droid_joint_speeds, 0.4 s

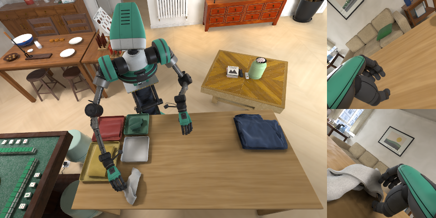R joints 50 43 -66 43 34 23 35, 687 -381 34, 66 14 -74, 72 16 67, 44, tips 15 17 124, 21 76 125, 4 76 125, -12 77 121, -28 79 109. L joints 30 26 -30 108 18 -68 24, 568 112 154, 24 -6 -97, -94 23 -24, 30, tips 15 -24 124, 21 -69 125, 4 -69 125, -12 -70 121, -27 -72 109. Torso joints 290. Base. Camera 1047 -147 1108, -59 18 -79, 40 91 -9

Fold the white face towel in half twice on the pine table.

[0.15, -0.14, -0.14, -0.26, -0.09, 0.07, 0.17, 0.55, 0.000, 0.000, 0.000, 0.000, 0.000, 0.000, 0.000, 0.000, 0.000, 0.000, 0.000, 0.000, 0.000, 0.000, 0.000, 0.00, 0.00, 0.00, 0.00, 0.00, 0.00, 0.00, 0.69, 0.000, 0.000, 0.000, 0.000, 0.000, 0.000, 0.000, 0.000, 0.000, 0.000, 0.000, 0.000, 0.000, 0.000, 0.000, 0.000, 0.000, 0.000, 0.000]
